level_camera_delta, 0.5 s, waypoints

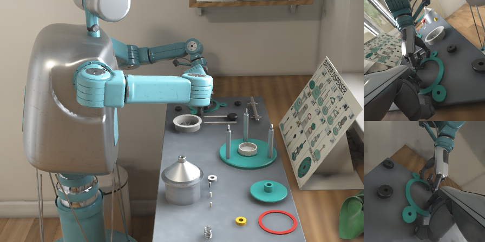R 61 859 1785, 0 100 0, 44 0 90, 12, tips 18 28 106, 18 66 107, 6 44 74. L 63 859 1901, 0 100 0, -43 0 90, 13, tips 17 -27 106, 17 -67 107, 6 -43 74. Base. Camera 865, -1 45 89, 100 3 0

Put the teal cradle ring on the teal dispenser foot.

R500501500500500500491t500505500i501494501m500500500 L500501500500500500492t501495500i500504500m500500500
